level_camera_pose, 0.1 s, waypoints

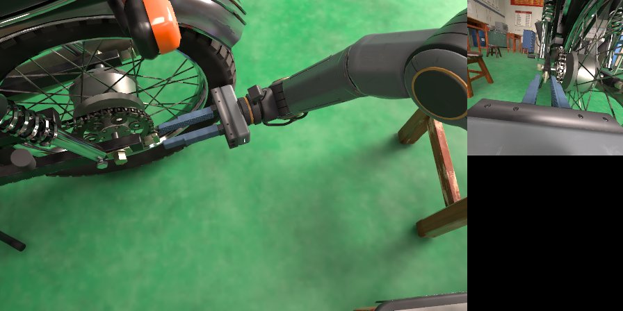R -166 689 338, -95 0 -31, -31 1 95, 28. Camera 988, -3 92 39, 100 4 0
R459672334405500469469501595028

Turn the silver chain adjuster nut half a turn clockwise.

R456672334405500469469501595028
